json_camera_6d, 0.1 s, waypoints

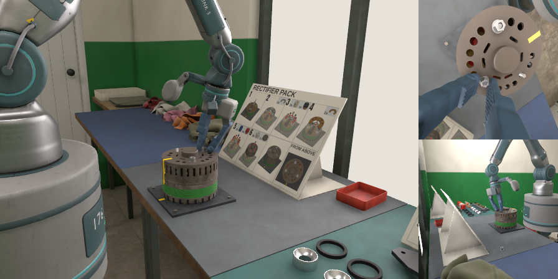R -18 17 920, -24 90 36, -90 -35 27, 17. Camera 399, 0 -96 -27
{"arm": {"position": [-0.018, 0.017, 0.920], "rotation": [-0.367, 0.257, -0.894, -0.899, -0.346, 0.270], "gripper": 0.017}}

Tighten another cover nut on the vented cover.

{"arm": {"position": [-0.018, 0.017, 0.919], "rotation": [-0.276, 0.257, -0.926, -0.929, -0.319, 0.188], "gripper": 0.017}}
